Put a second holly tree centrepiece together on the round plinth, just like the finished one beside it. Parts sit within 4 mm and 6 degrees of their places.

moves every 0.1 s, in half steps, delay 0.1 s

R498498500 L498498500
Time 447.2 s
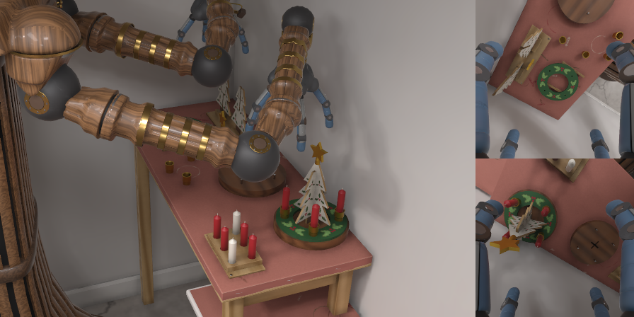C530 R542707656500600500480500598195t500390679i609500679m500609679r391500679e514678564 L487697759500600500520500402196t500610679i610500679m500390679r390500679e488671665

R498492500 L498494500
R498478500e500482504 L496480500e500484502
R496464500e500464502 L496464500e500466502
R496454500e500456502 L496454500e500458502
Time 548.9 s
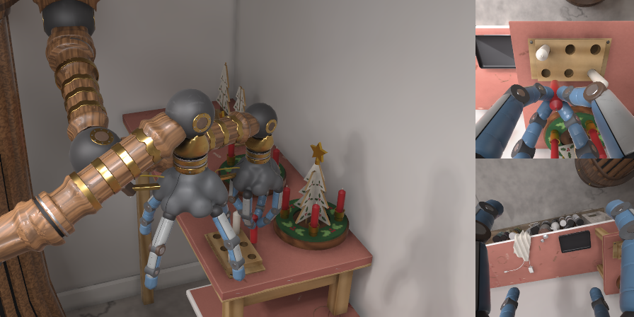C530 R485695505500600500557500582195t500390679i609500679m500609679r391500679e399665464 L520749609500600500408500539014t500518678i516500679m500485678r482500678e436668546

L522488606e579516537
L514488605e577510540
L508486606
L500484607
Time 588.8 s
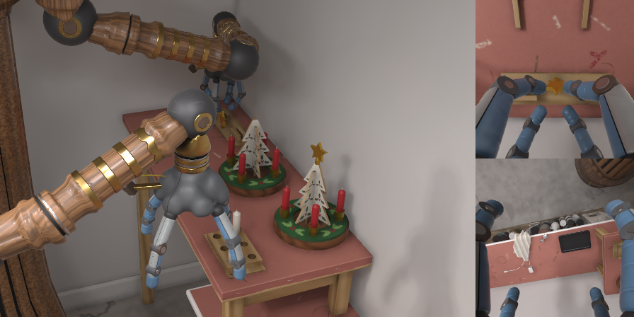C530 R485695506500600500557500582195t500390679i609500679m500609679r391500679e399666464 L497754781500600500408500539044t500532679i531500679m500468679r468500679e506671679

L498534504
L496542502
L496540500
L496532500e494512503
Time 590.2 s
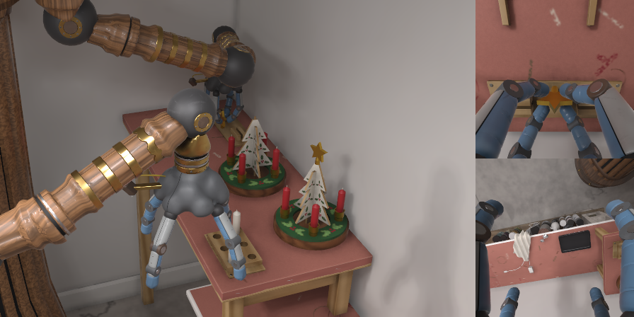C530 R485695506500600500557500582195t500390679i609500679m500609679r391500679e399666464 L497767782500600500408500539026t500522679i523500680m500477679r476500679e503677680

Lt500495498i493500497m500507497r507500497
Lt500492495i488500492m500512492r512500493
Lt500488493i482500489m500517489r516501490
L498486500i484499491m501515491
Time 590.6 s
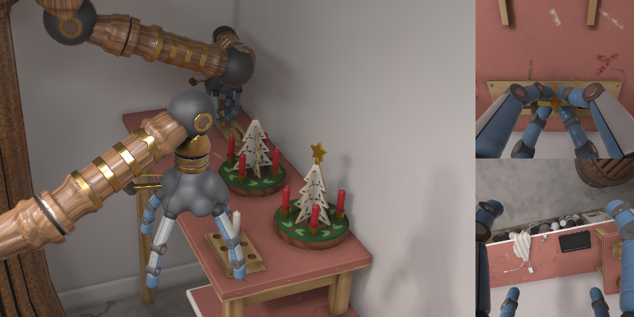C530 R485695506500600500557500582195t500390679i609500679m500609679r391500679e399666464 L497767782500600500408500539013t500516678i516501678m500484678r483499678e503677680

L498468500i488496493m503513493r512503493
L502454484500496500500m504510495r510504495
L509448459500486500500i491494495r509506495e522474459
L515448440500476500500e528466441
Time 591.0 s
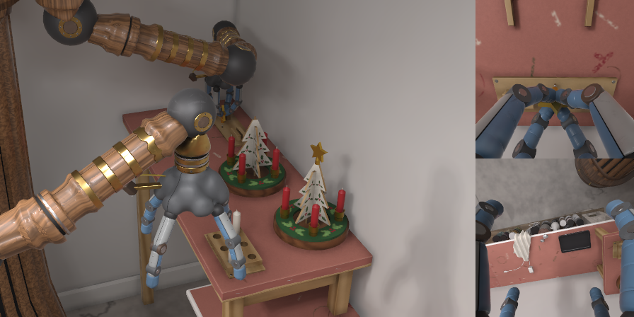C530 R485695506500600500557500582195t500390679i609500679m500609679r391500679e399666464 L497761781500600500407500538005t500513676i511503675m498488676r487497675e505675679

L518446430498470500500i491493495m505510494r510508494
L518448430498466500500
L517452436498464502500i490491494m507511494r511509494
L515456440498464502500e515464438
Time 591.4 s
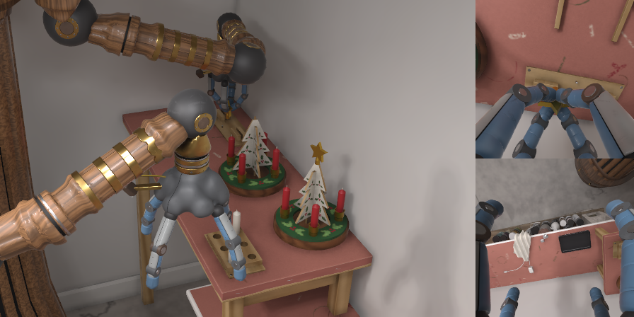C530 R485695506500600500557500582195t500390679i609500679m500609679r391500679e399666464 L502749767501600500401501517007t500514677i512504676m497487676r486497676e511667664

L516458442498464500500i490490494r511510494
L516458442498464500500
L516458442498464500500i490490494m508511493r511511493
L514460442498464500500
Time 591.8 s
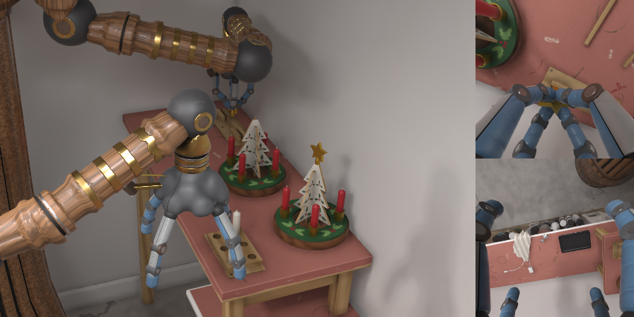C530 R485695506500600500557500582195t500390679i609500679m500609679r391500679e399666464 L506740754501600500401501489008t500514677i512503676m497487676r486497676e513660651

L512462444500466500500t499491495i490489494r511512493
L514462446500466500500e500470446
L514462446498464500500e500462444
L514464446498464502500t499491495i490488494m509511494
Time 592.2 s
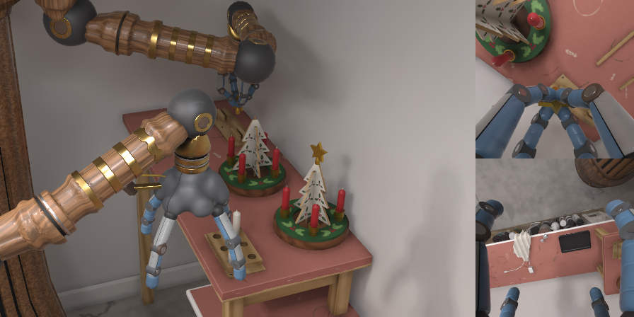C530 R485695506500600500557500582195t500390679i609500679m500609679r391500679e399666464 L510732741501600501407501462008t500514677i512503676m498487676r486497676e514653637

L514462444498466502500
L514460442498466500500
L514460442500464500500t499491494m510511493
L515458440500464500500
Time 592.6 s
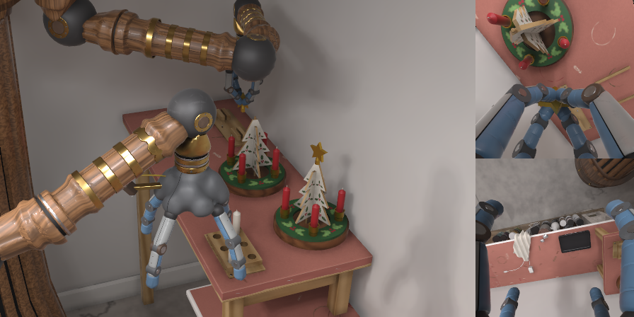C530 R485695506500600500557500582195t500390679i609500679m500609679r391500679e399666464 L513724728500600500421500438008t500514677i512503676m498487676r486497676e513647625

L517456438498466500500t499491494i489488493m511511493e483468438
L519454435498468500500t499491495e483464439
L519454434498468500500e479466438
L517460438500474500500t499491495r511512494
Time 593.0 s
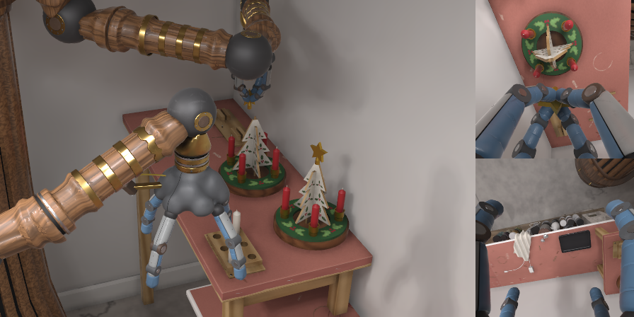C530 R485694506500600500557500582195t500390679i609500679m500609679r391500679e399665464 L518714715500600501441501419008t500514677i512503676m498487676r486497676e509640611

L514464448500482500500t499490495
L506486465498488500500t499490494
L502508486t499490494
L498516498t499490494
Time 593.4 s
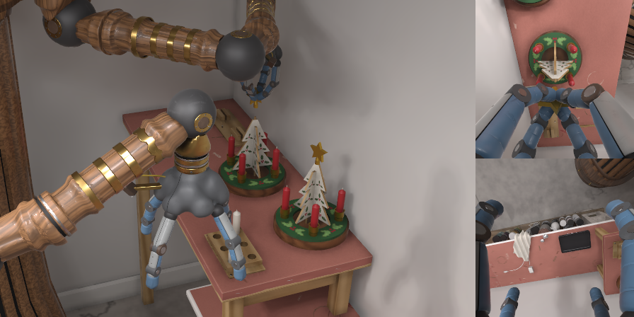C530 R485695506500600500557500582195t500390679i609500679m500609679r391500679e399666464 L521708703500600501455501411008t500514677i512503676m498487676r486497676e505636601

L496510502t499491494
Lt499490494
Lt498490494r511512493
Lt498490494
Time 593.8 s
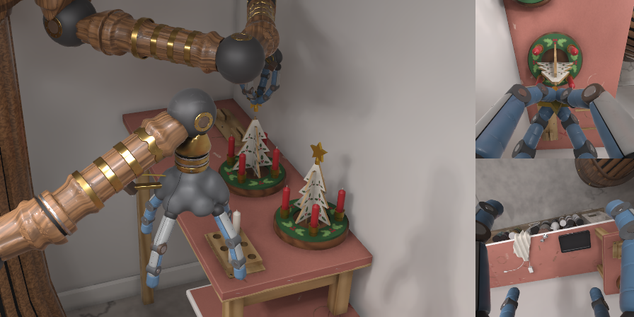C530 R485695506500600500557500582195t500390679i609500679m500609679r391500679e399666464 L522710703500600500455500411008t500514677i512503676m498487676r486497676e505638601

L498496498t498490494
Lt498490494
L498502498500498502500t498490494
L498506498501496506500t498490494i490488493
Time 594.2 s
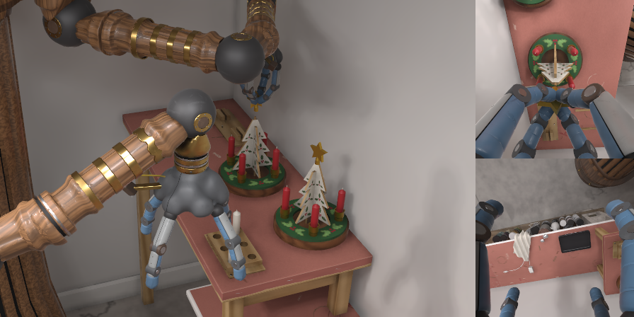C530 R485695506500600500557500582195t500390679i609500679m500609679r391500679e399666464 L522710703500600500455500411008t500514677i512503676m498487676r486497676e505638601

L498508498501496506500t498490494
L500508498501496506500t498490494
L498506498500496504500t498490494
L498506498t498490494i490488494
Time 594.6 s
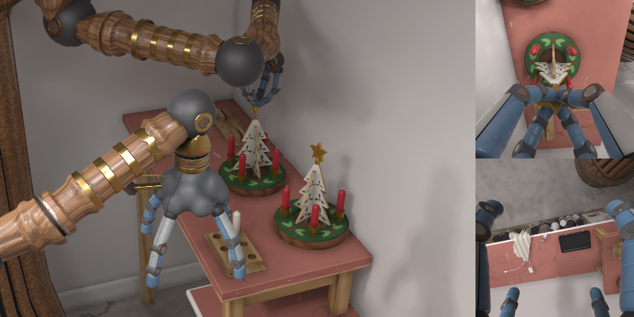C530 R485695506500600500557500582195t500390679i609500679m500609679r391500679e399666464 L522712703496600500457498410008t500514677i512503676m498487676r486497676e505640601

L496508500t498490494
L496508500t498490494
L496506500t498490494
L496506498t498490494e497498494
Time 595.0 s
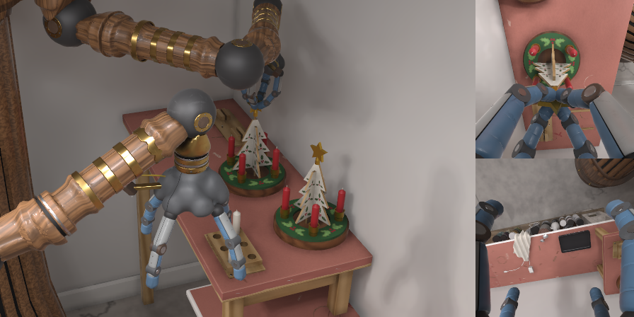C530 R485695506500600500557500582195t500390679i609500679m500609679r391500679e399666464 L522714703495600500458498409008t500514677i513503676m498487676r486497676e505641601

L496508498t498490494
L498508500t498490494
L496508500t498490494
L496506500t498490494
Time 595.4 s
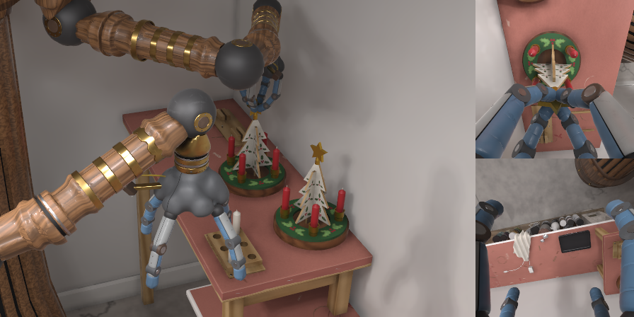C530 R485695506500600500557500582195t500390679i609500679m500609679r391500679e399666464 L522717703495600500458498409008t500514677i513503676m498487676r486497676e505642601

Lt498490494
Lt498490494
Lt498490494
Lt498490494
L498498500t498490494
Lt498490494
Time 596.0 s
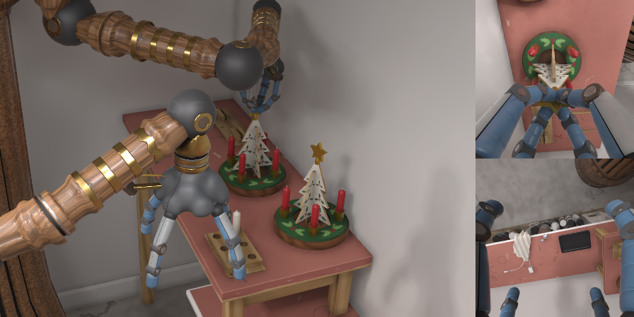C530 R485695506500600500557500582195t500390679i609500679m500609679r391500679e399666464 L522717703495600500458498409008t500514677i513503676m498487676r486497676e505642601

Lt498490494
Lt498490494
Lt498491495i491491495m508510495r510509495
Lt499496498i496496498m504504498r504504498
Lt500501500i501500500m500499500r499500500
Lt500501500
Lt500502500i502499500m501498500r498501500
Lt500502500i502499500m501498500r498501500
Lt500505500i506499500m501496500r496501500
L496498498t500513501i515497501m502487501r487503501
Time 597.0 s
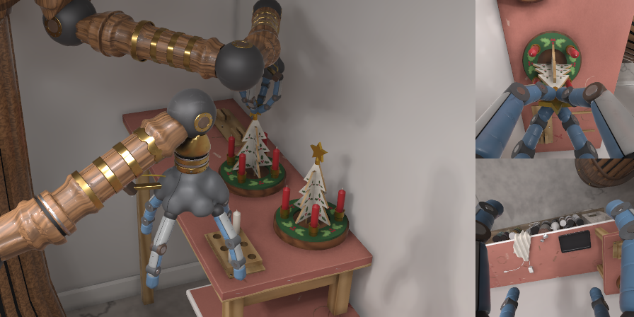C530 R485695506500600500557500582195t500390679i609500679m500609679r391500679e399666464 L522717703495600500458498409013t500516677i515504676m498484677r483496677e505642601

Lt500518501i521497502m502481501r480503501
Lt500519501i521498502m501480502r479502502
Li514499502r487501502
hold
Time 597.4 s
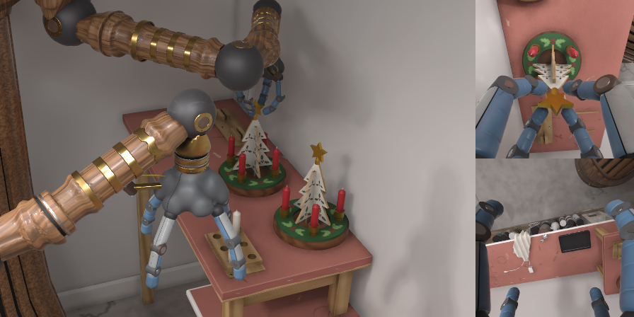C530 R485695506500600500557500582195t500390679i609500679m500609679r391500679e399666464 L522717703495600500458498409047t500534678i533501678m500467678r466499677e505642601

L496496500
L496480500r499500500
L496458500
L498442500
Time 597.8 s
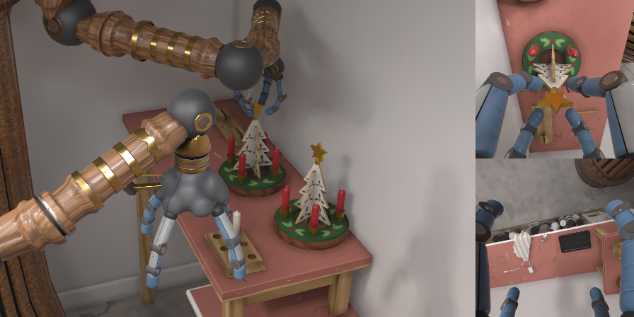C530 R485695506500600500557500582195t500390679i609500679m500609679r391500679e399666464 L522716703495600500458498409060t500540678i540500679m500461679r461500679e505641601

L496434498e499466494
Re502500502 L471438489e492464483
L439444477e482470466
L414460465e475480455
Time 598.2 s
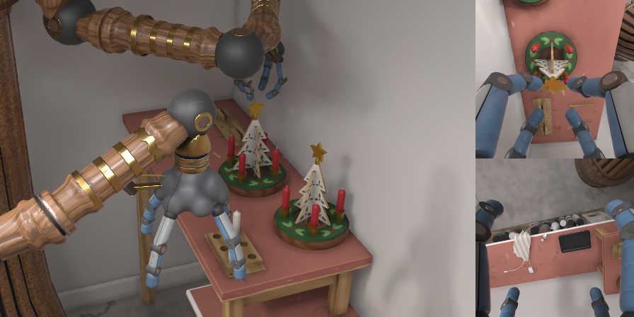C530 R485695506500600500557500582195t500390679i609500679m500609679r391500679e399665464 L520703702495600501458499409060t500540678i540500679m500460679r460500679e504634600

L401474461
L401484463
L404490467
L414492469
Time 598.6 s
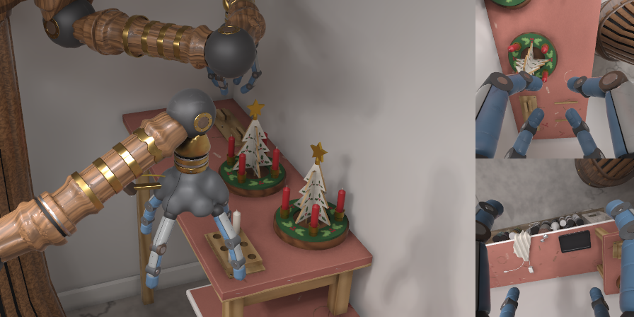C530 R485695506500600500557500582195t500390679i609500679m500609679r391500679e400666464 L500696694496600501458499409060t500540678i540500679m500460679r460500679e499630591

L429496474e481500470
L445498480e483494476
L460498488e488498479
L477498493
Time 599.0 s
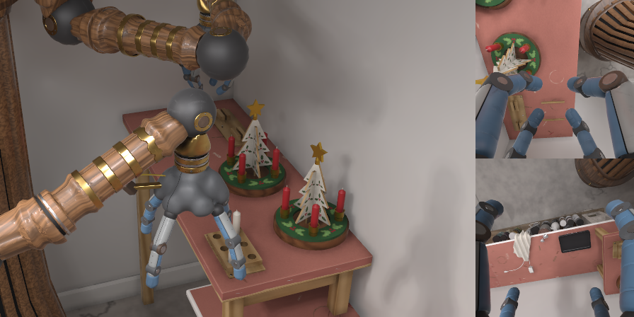C530 R485695506500600500557500582195t500390679i609500679m500609679r391500679e399665464 L485695688496600501458499409060t500540678i540500679m500460679r460500679e495629585

hold
hold
hold
hold
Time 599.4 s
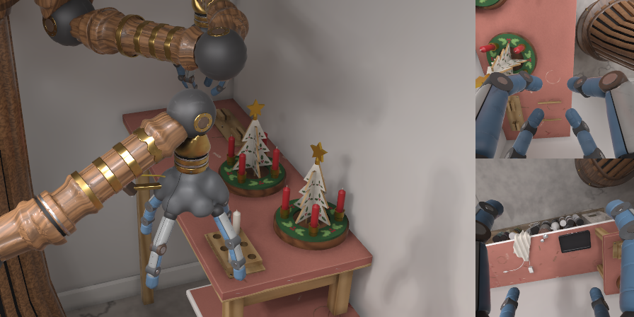C530 R485695506500600500557500582195t500390679i609500679m500609679r391500679e399666464 L482695687495600501458498409060t500540678i540500679m500460679r460500679e495629584

hold
L496500502
hold
hold
hold
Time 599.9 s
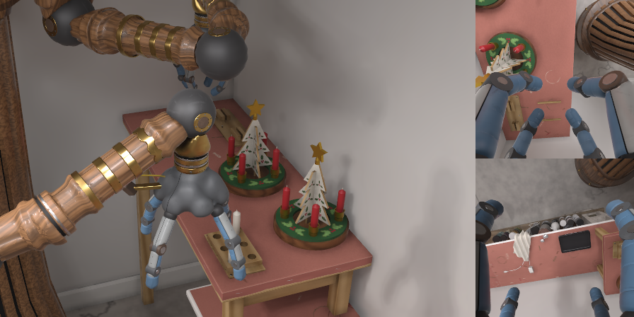C530 R485695506500600500557500582195t500390679i609500679m500609679r391500679e399666464 L482695687495600500458498409060t500540678i540500679m500460679r460500679e495629585

hold
hold
hold
hold
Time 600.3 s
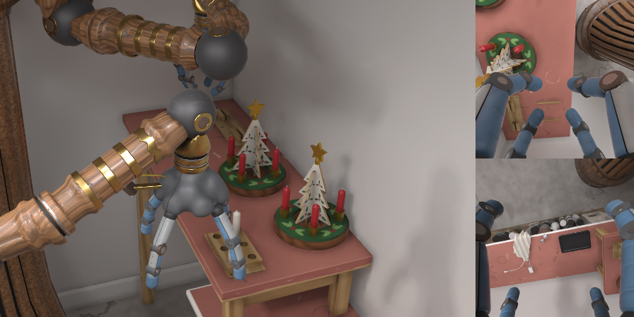C530 R485695506500600500557500582195t500390679i609500679m500609679r391500679e399666464 L482695687495600500458498409060t500540678i540500679m500460679r460500679e495629585

hold
hold
hold
hold
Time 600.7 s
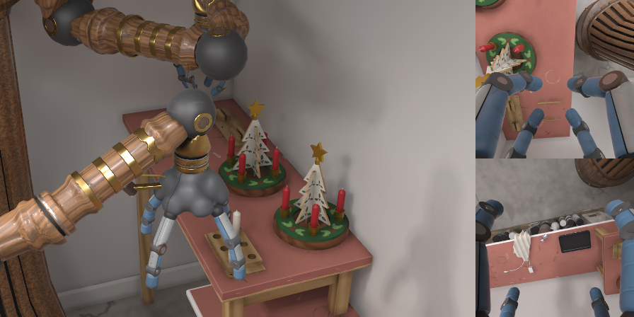C530 R485695506500600500557500582195t500390679i609500679m500609679r391500679e399666464 L482695687495600500458498409060t500540678i540500679m500460679r460500679e495629585

done
